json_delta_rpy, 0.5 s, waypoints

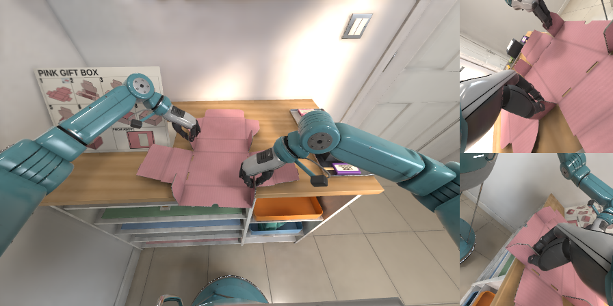R 400 -83 59, 5 0 -100, 9 100 0, 0, tips 15 40 123, 20 52 125, 4 52 124. L 602 127 65, 17 -1 -98, 9 100 0, 0, tips 15 -39 124, 21 -51 125, 2 -51 125. Base. Camera 165 -4 453, 67 -3 -74, -4 -100 0

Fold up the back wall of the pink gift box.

{"right": {"position": {"x": 26.2, "y": -2.8, "z": -5.0}, "rotation": {"roll": 1.8, "pitch": 21.8, "yaw": 0.4}, "thumb": {"thumb_x": 4.6, "thumb_y": 29.2, "thumb_z": -14.8}, "index": {"index_x": -1.2, "index_y": -21.3, "index_z": -11.5}, "middle": {"middle_x": 0.8, "middle_y": -10.3, "middle_z": -5.3}}, "left": {"position": {"x": -25.3, "y": 2.7, "z": -6.5}, "rotation": {"roll": -2.3, "pitch": -22.7, "yaw": 0.5}, "thumb": {"thumb_x": 4.7, "thumb_y": -32.0, "thumb_z": -16.9}, "index": {"index_x": -2.4, "index_y": 21.2, "index_z": -11.3}, "middle": {"middle_x": 3.0, "middle_y": 11.1, "middle_z": -6.2}}, "base": {"forward": 0.0, "left": 0.3, "turn_left": 0.0}}
